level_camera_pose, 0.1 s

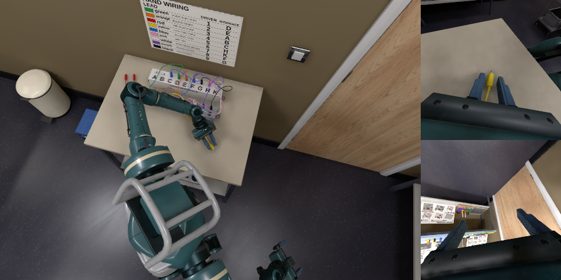R 379 1245 -45, 63 71 33, -47 0 88, 110. L 46 1323 474, 42 70 -57, -80 0 -60, 28. Base. Camera 1344, 3 93 35, 100 -3 0
R595811239563571533453500588110 L511831368542570443420500440028 B500500500

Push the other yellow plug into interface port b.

L511832368542570443420500441028
